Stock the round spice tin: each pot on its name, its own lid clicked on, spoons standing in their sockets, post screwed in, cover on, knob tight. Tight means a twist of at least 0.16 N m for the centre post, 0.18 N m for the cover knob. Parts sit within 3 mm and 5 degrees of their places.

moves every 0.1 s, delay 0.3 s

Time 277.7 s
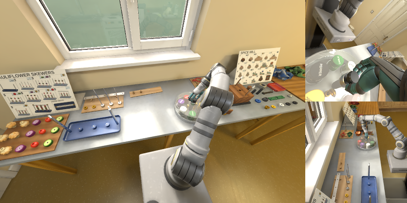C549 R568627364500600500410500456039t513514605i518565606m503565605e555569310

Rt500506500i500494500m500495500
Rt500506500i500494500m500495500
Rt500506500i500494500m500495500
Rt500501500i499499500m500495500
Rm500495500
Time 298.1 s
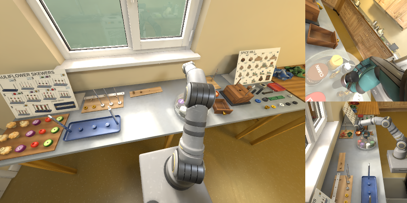C549 R568627364500600500566500425032t514517604i518562606m503561605e536561307

R500499500500427500500
R499499500500428500500t499499500m500501500
R499500500500431499500
R499500499500435500500
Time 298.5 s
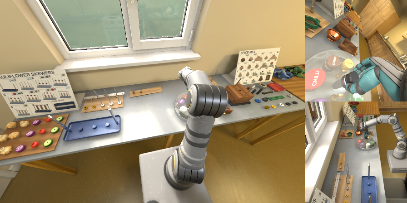C549 R568627364499600500600501496037t513515604i518565606m504564605e534551291

R500500499501442500500
R501499500501451500500
R502498501501459500500
R502498501501463500500
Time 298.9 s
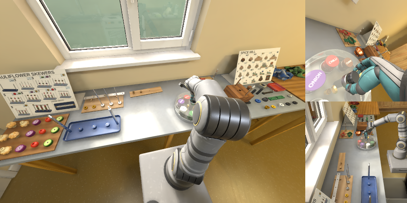C549 R570626364500600498574501567038t513514604i518565606m504564605e536546277

R503499501501463500500
R502500501501462500500m500501500
R501499502501461500500
R500498502501459500500
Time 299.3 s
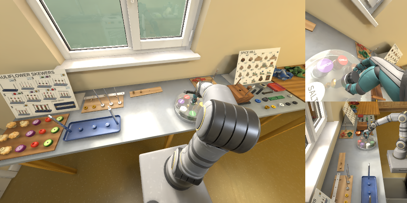C549 R571626364500600499536501593038t513514604i518565606m504564605e536545274

R500499502501449500500
R500499502501439501500
R500499502501431501500
R500499501501427501500
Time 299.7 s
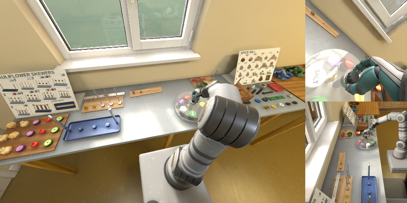C549 R571626364501600499488501599038t513514604i518565606m504565605e539546279

R500500500500426501500e536527545
R500501499500426501500
R501502499499426501500
R501502499499429501500
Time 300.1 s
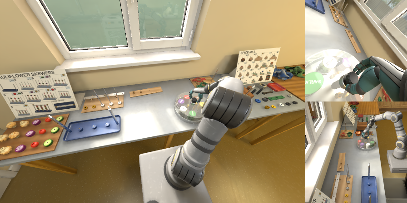C549 R571626365501600501419500558038t513514604i518565606m504565605e549552293

R501501500499448500500
hold
hold
R500500500500497500500
